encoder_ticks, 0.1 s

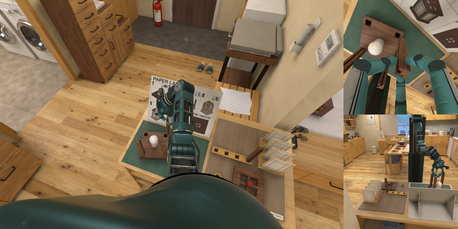R joints -19 32 73 40 -97 105, 508 225 229, -1 -1 -100, 21 -98 1, 20, tips 0 -17 150, 16 9 152, -17 10 152. Torso joints 845. Base. Camera 96 28 946, 52 22 -83, 39 -92 0
1826,2409,2882,2501,940,3246,20,0,-17,150,16,9,152,-17,10,152,845,0,0,2048

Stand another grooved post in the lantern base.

1799,2430,2817,2503,953,3183,4,0,-18,151,12,7,150,-11,6,149,845,0,0,2048
